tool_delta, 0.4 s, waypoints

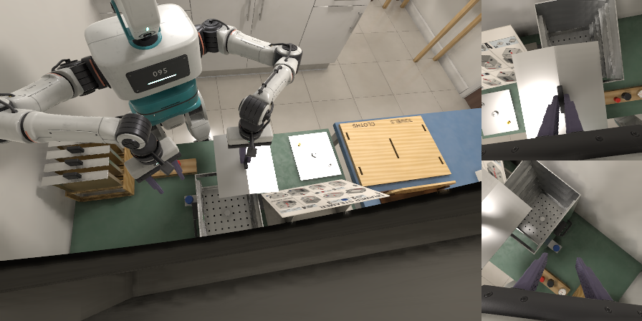R -168 701 214, 11 99 -13, -78 0 -62, 64. L 71 729 313, 1 100 -8, -99 0 -13, 12. Base. Camera 1056, 7 92 39, 100 -8 0

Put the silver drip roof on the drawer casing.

R500500500 L621570529501501497489 B500500500
